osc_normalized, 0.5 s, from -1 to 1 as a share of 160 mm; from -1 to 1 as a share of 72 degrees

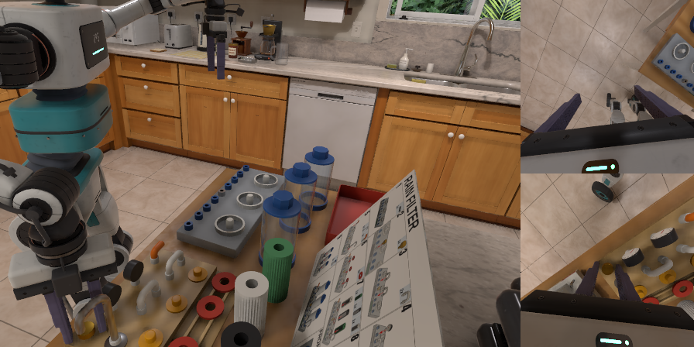R 214 -560 33, -1 0 -100, 95 32 -1, 39. L 460 253 295, 0 0 -100, 21 -98 0, 128. Base. Camera 422 -960 536, 16 87 -47, 99 -15 5

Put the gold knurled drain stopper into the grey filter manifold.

[0.001, 0.000, -0.007, 0.000, 0.000, 0.000, 1.00, 0.000, 0.000, 0.000, 0.000, 0.000, 0.000, -1.00, 0.000, 0.000, 0.000]
